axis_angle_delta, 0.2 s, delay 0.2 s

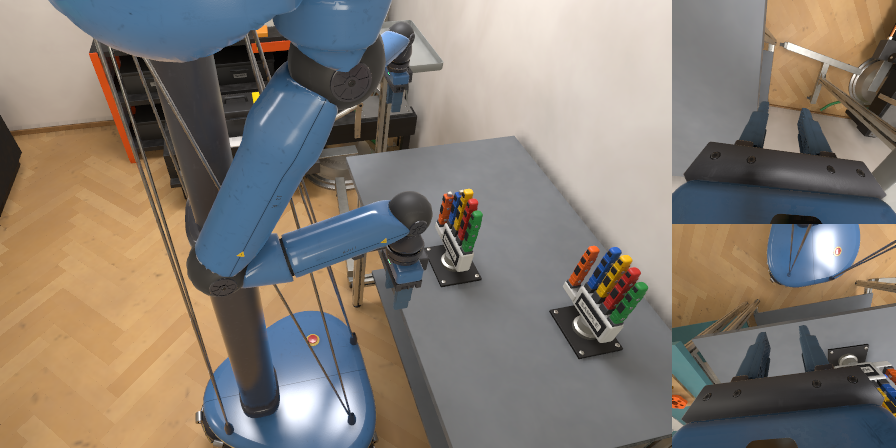R 210 -205 988, 0 0 -100, 0 100 0, 43. L 438 537 942, 0 0 -100, 1 100 0, 42. Base. Camera -36 -731 1770, 15 68 -72, 98 -22 1

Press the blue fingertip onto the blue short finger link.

right position: 0.0 0.0 0.0
left position: 0.4 -1.6 -0.3; rotation: -0.10 -0.30 -0.95 2.3
base: 0.0 0.0 0.0
